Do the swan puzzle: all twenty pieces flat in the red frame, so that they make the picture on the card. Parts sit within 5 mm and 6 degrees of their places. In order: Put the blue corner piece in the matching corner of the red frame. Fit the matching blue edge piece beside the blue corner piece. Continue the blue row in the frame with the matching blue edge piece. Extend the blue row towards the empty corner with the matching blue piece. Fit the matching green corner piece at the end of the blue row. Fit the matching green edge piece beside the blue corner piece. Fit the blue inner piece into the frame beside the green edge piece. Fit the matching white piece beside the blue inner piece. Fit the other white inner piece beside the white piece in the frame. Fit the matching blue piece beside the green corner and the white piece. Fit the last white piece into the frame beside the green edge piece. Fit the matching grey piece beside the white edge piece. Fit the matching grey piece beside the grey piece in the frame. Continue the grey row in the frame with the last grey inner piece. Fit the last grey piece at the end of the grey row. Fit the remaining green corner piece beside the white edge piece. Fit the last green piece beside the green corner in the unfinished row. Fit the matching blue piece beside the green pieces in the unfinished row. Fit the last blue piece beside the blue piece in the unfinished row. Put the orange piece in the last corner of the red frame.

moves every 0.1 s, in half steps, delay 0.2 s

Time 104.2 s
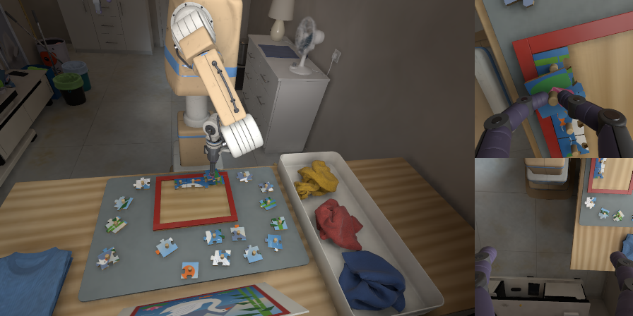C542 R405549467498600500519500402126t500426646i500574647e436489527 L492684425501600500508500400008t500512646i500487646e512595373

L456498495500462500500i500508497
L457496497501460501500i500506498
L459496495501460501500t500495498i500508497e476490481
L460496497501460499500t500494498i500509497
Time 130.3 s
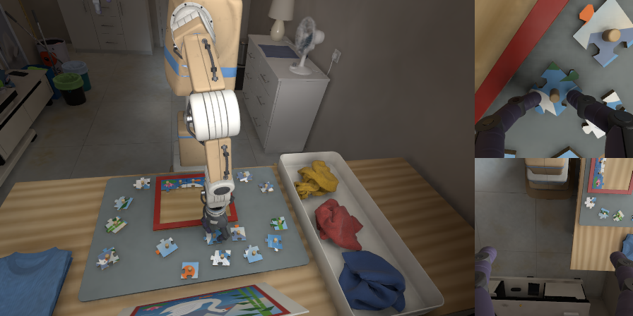C542 R405549467498600500519500402126t500426646i500574647e436489527 L499694360501600501580500440028t500523646i500478647e496567353

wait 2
L502500504
L502504504t500495500i500505500
hold
Lt500495500i500505500
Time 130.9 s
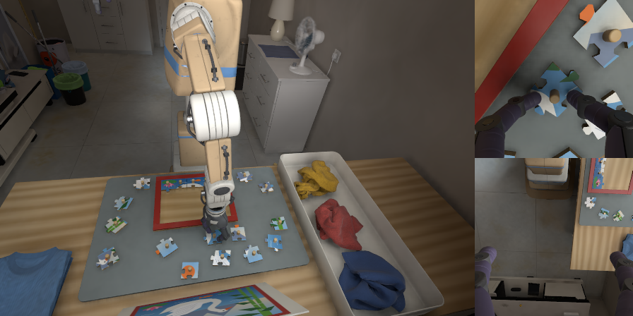C542 R405549467498600500519500402126t500426646i500574647e436489527 L499695360501600501580500440026t500522646i500479647e496567353

Lt500495500i500505500
Lt500495500i500505500
Lt500495500i500505500
Lt500495500i500505500
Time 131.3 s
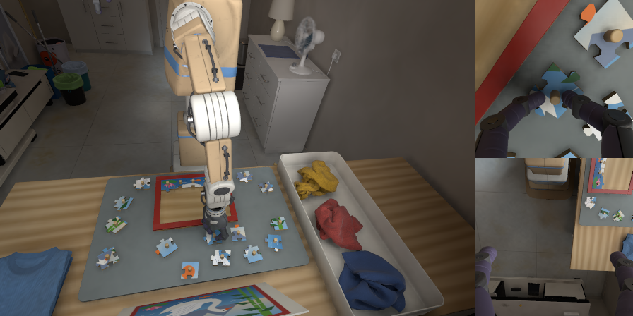C542 R405549467498600500519500402126t500426646i500574647e436489527 L499695360501600501580500440014t500515646i500484647e496567353

Lt500499500i500505500
Lt500498499i500504499
Lt500494497i500508496
Lt500490496i500512495
Lt500491496i500511495
Li500512495
